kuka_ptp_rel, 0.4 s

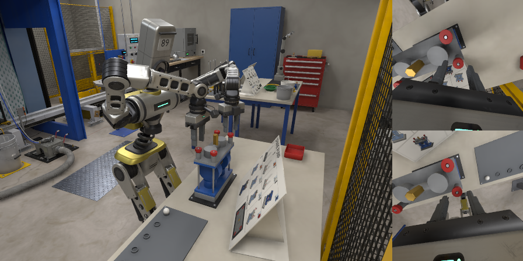R joints 141 26 -127 108 -48 72 57, 386 -110 278, 0 0 -100, 4 -100 0, 45. L joints 120 29 -105 97 -65 87 -145, 429 96 268, 0 0 -100, 48 88 0, 45. Torso joints 383. Base. Camera 877 -859 696, -51 77 -39, 83 55 -1

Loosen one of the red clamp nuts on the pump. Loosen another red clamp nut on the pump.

R: PTP_REL {A1 -3.09, A2 -0.01, A3 -0.31, A4 1.73, A5 -3.43, A6 -2.83, A7 48.28}
L: PTP_REL {A1 -1.55, A2 0.39, A3 -0.99, A4 1.45, A5 -1.72, A6 -2.04, A7 -0.31}
SET_torso({t1 -1.9})
